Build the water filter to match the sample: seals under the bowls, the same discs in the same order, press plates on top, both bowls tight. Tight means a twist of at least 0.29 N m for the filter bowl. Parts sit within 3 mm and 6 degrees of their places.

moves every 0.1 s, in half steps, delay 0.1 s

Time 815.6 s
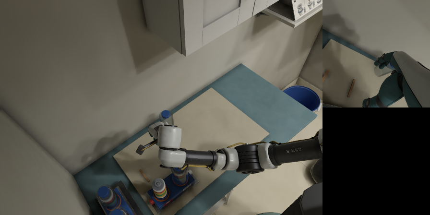C553 R470720373500600500454500589082t515498624i524596625m507596625r490541566l479539559e552710344

R516514594501492502500
R515514592501490502500
R515516590500490500500
R513516590500490500500
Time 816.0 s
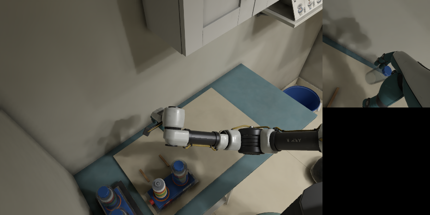C553 R473724393500600500448500586082t515498624i524596625m507596625r490541566l479539559e558709360

R513518590501492502500
R515518590501492502500
R515516584501494502500
R512510568501496502500
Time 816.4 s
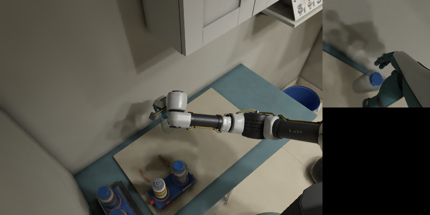C553 R475729413500600500443500582082t515498624i524596625m507596625r490541566l479539560e564705374

R506504538
R504500511
hold
hold
